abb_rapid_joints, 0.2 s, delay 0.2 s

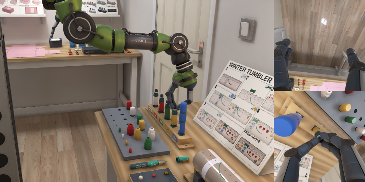R joints 7 10 75 -19 -65 -133, 537 -286 106, -14 17 -98, -64 74 22, 2, tips 0 -9 144, 12 10 146, -12 10 147. L joints 65 32 64 -38 -110 -74, 253 741 238, 0 0 -100, -100 0 0, 126, tips 0 75 145, 12 -74 147, -12 -74 147. Torso joints 841. Base. Camera 22 -1178 519, 34 88 -33, 93 -36 2
T_ROB_R: MoveAbsJ [6.9,10.4,74.9,-19.3,-65.3,-132.7], vmax, fine, tool0;
T_ROB_R: g_MoveTo 2.4;
T_ROB_R: Set_thumb [0.0,-9.2,144.1];
T_ROB_R: Set_index [11.5,10.5,146.0];
T_ROB_R: Set_middle [-11.5,10.1,146.6];
T_ROB_L: MoveAbsJ [65.0,31.6,63.9,-38.3,-110.1,-73.9], vmax, fine, tool0;
T_ROB_L: g_MoveTo 126.1;
T_ROB_L: Set_thumb [0.0,75.2,145.4];
T_ROB_L: Set_index [11.5,-74.1,146.5];
T_ROB_L: Set_middle [-11.5,-74.1,146.5];
Set_torso [841.5];
Set_base [0.0,0.0,0.0];

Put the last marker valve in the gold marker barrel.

T_ROB_R: MoveAbsJ [6.9,10.8,73.4,-19.5,-64.2,-132.3], vmax, fine, tool0;
T_ROB_R: g_MoveTo 0.0;
T_ROB_R: Set_thumb [0.0,-2.9,141.6];
T_ROB_R: Set_index [11.5,5.3,143.9];
T_ROB_R: Set_middle [-11.5,2.9,143.5];
T_ROB_L: MoveAbsJ [64.9,31.5,63.9,-38.4,-110.2,-73.8], vmax, fine, tool0;
Set_base [0.0,0.1,0.0];
